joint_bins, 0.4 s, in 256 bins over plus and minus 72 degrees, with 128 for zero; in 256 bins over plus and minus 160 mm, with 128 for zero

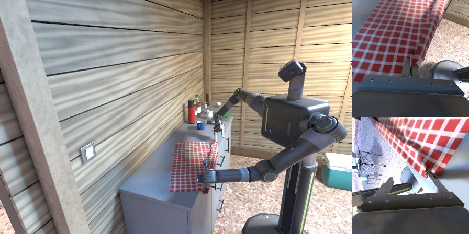R joints -55 80 77 157 -65 -76, 155 -566 49, 32 64 -70, 15 -76 -63, 94. L joints 46 -16 46 40 -87 -90, 545 -140 32, -23 -71 -67, -94 33 -3, 2. Torso joints 771. Camera 1047 769 830, -33 -88 -34, -93 37 -6

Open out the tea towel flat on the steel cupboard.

126 129 130 130 130 127 148 127 128 130 128 127 128 0 129
